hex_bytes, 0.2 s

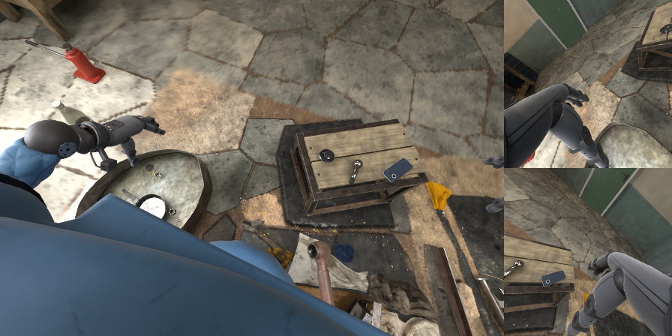R 556 447 132, 0 100 0, 42 0 91, 96, tips 17 -13 122, 29 106 123, 6 107 125, -18 107 121. L -303 519 269, 0 100 0, -42 0 -91, 96, tips 17 13 122, 29 -106 123, 6 -107 125, -18 -107 121. Camera 986, 0 93 36, 100 0 0

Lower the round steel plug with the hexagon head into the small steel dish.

80480E8C38008007FF0008008008008008008008008008008008008008017F78B28008007FF000800800800800800800800800800800800800
